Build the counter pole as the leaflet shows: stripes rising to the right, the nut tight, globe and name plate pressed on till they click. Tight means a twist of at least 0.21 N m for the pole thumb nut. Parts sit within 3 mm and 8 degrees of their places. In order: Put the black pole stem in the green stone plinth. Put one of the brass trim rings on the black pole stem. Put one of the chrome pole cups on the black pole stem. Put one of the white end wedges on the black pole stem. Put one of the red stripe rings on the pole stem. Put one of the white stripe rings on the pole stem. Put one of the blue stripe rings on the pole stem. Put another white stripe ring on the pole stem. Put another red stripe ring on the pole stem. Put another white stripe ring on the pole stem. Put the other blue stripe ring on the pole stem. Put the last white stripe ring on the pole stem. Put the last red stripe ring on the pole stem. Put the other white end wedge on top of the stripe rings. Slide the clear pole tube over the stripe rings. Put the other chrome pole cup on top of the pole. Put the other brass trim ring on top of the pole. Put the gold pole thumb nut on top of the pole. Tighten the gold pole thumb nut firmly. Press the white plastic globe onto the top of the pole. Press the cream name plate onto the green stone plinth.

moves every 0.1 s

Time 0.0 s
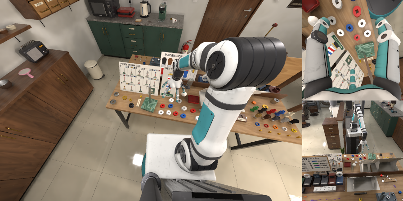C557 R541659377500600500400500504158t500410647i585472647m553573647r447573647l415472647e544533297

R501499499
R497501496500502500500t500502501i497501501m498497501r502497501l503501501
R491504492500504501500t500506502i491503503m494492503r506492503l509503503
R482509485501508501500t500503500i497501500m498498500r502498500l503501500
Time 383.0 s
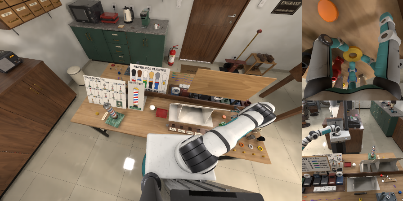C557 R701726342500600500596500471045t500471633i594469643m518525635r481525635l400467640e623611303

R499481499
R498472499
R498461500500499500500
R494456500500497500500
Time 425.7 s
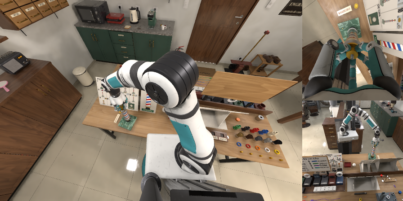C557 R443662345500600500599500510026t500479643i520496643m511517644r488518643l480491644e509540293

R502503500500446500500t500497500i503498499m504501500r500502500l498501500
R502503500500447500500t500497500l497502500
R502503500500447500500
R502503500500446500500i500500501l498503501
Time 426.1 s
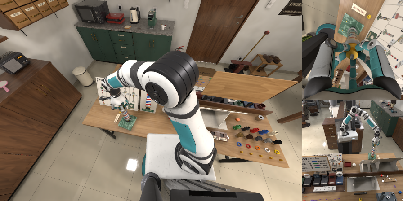C557 R444662345500600500563500577029t500477642i523494642m513517643r488519643l478491643e509540293

R501503500500446500500t500494503i504498503m505505503r496506503l494501503
R501503500500447500500t500495503i503497502m502503502r497502502l497501502
R501503499500447500500t500500501i498499500m498498500r501497500l502502500
R502504499500446500500t500506499i493500498m495494498r504493498l507503498
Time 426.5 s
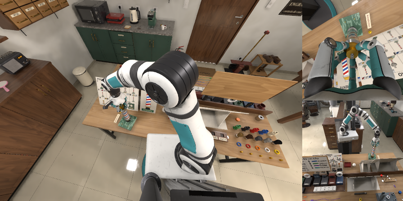C557 R443662345500600500491500600034t500472645i524494644m514519644r486519644l477492644e509540293

R502504499500446500500t500498501i506496503m505506503r496506503l493499503
R502503499500447500500t500495502i508495504m507509504r494509504l490498504
R502503500500447500500t500494503i508496504
R502504500500446500500t500497501i506497503r495507503
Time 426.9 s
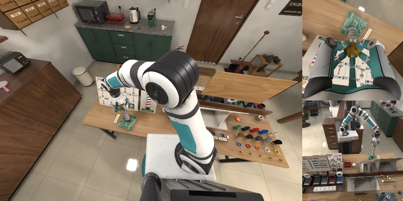C557 R444662345500600500424500564042t500470646i527492646m517523646r483523646l473491646e509540293

R501503500500446500500m502502501r498503501
R501500499500447500500t500501500i501500500m500499500r501500500l501500500
R501499499500448500500t500501500i499501500m499498500r501499500
R501499499500448500500i498501499
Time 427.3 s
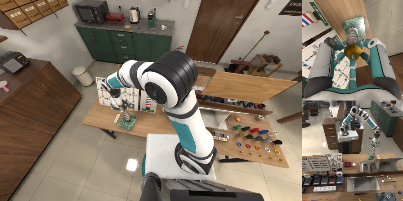C557 R444663345500600499400500491046t500470647i530490647m519526647r482526647l470490647e509541293

R501499499501447500500
R501499499501447500500m499498499r501498499
R501499499500448500500
R501499499500448500500
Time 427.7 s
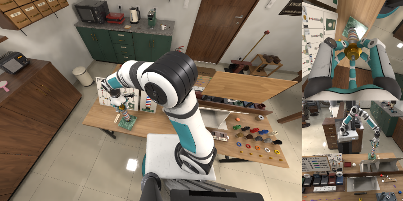C557 R444663345501600500435500424045t500469647i529491647m518524647r482524647l471490647e509541293

R501500500500447500500r501500500
R501500499500447500500
R501499499500448500500
R501500499500448500500
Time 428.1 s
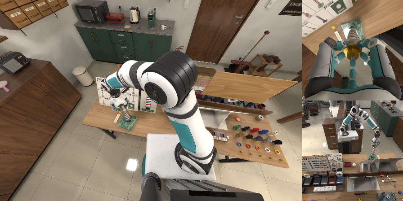C557 R444663345501600500507500400045t500470647i529491647m518524646r482525647l471490647e509541293

R501500499500455500500
R501500499500465501500t500501500r500499500
R501500499500479501500t500506498i492502497m495493497r505493497l509504497
R502500500500492500500t500511495i485505494m491487494r509487493l515506493
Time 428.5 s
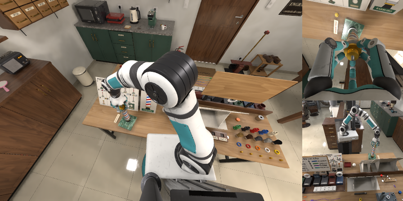C557 R444663345500600500556500417044t500470647i529491646m518524646r482524647l471490647e509541293

Rt500514494i482506492m489484492r511484491l519507491
R501501499
Rt500507497
R501505500500501500500r506491495
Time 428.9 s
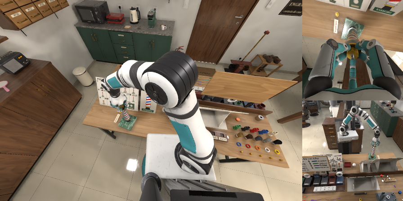C557 R443662345500600500557500418031t500478644i524492645m515521645r488518643l475492645e509541293

R502505500500509500500r506491495
R502505500500520500500
R502505500500533500500
R501504500500545500500
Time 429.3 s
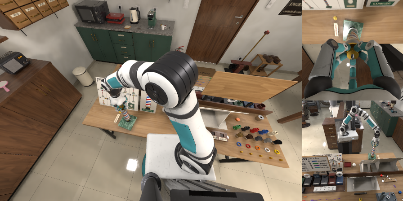C557 R443662345500600500534500406028t500477644i517494642m514520645r490516642l481494642e509541293

R502504500500552500500t500508497i493503497m491488494r504492497
R502505500500554500500l508503497
R502504500500553500500i493504497r504492496
R502504500500553500500
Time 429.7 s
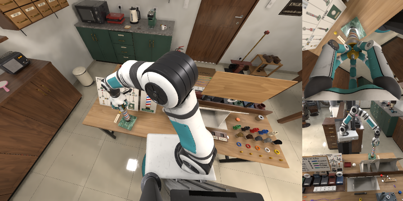C557 R443662345500600500459500409022t500481643i517492642m512516643r490516643l483494642e509541293

R502505500500554500500r504491495
R501505500500554500500i491505495l509503495
R501505500500553500500t500504498m493492495r505490495l509503495
R501505500499553500500l509503496
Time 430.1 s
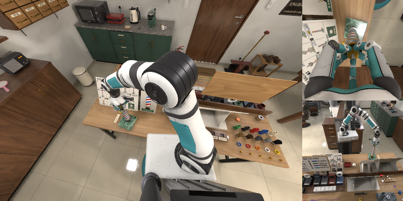C557 R443662345500600500407501463020t500483642i517492642m512514642r491516642l484494642e508541293

R501504500499554500500t500504499m493493496r505491496
R501504500500554500500
R502505500500553500500
R502506500500553500500t500506498i490506496
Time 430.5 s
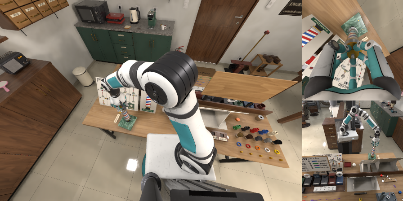C557 R443662345500600500408500540020t500482643i518492642m511515643r491515643l484494642e509541293

R502505500500553500500m494491495r505491495l509504495
R501506500500553500500
R501506500500553500500t500506497i490506495m494491495r505491495
R501506500500553500500
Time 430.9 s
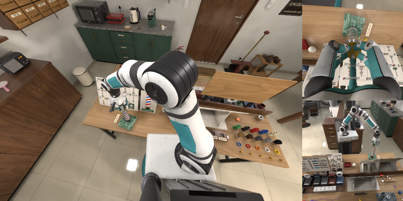C557 R443662345500600500463500593020t500482643i517492643m510515643r491515642l484493642e508541293

R501506500500553500500
R502506500500553500500
R502505501500552500500r505490495l510505495
R502505501500552500500
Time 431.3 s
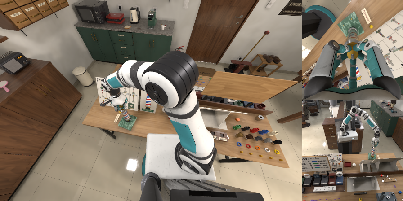C557 R443662345500600500538500592020t500482643i516492643m511514643r491515643l484493643e509540293

R502506501500553500500
R502506501500553500500m493492495
R502506501500553499500i491506495
R502506501500553499500
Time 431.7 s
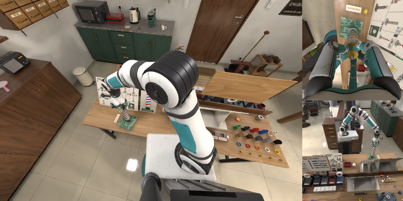C557 R443662345499600500592500539020t500482643i516492643m510514643r492516643l483494643e509541293

R502506500500553500500
R502506500500548500500
R502506500500538500500
R502506500500526500500
